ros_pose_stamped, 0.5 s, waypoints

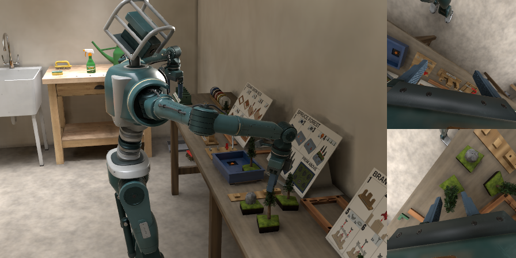R 421 -495 175, -12 10 -99, 64 76 0, 47. L 269 329 315, 0 0 -100, -29 96 0, 110. Base. Camera -241 -1736 877, 27 90 -34, 96 -28 0
right_pose: {position: {x: 0.4211, y: -0.4953, z: 0.1752}, orientation: {x: -0.342, y: -0.936, z: -0.028, w: 0.076}}
right_gripper: {position: 0.0468}
left_pose: {position: {x: 0.2692, y: 0.3288, z: 0.3146}, orientation: {x: -0.147, y: 0.989, z: 0.001, w: 0.002}}
left_gripper: {position: 0.1100}
base: {forward: 0.0000, left: 0.0000, turn_left: 0.000}

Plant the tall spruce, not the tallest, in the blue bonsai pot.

right_pose: {position: {x: 0.4212, y: -0.4953, z: 0.1750}, orientation: {x: -0.342, y: -0.936, z: -0.028, w: 0.075}}
right_gripper: {position: 0.0004}
base: {forward: -0.0001, left: 0.0001, turn_left: 0.000}
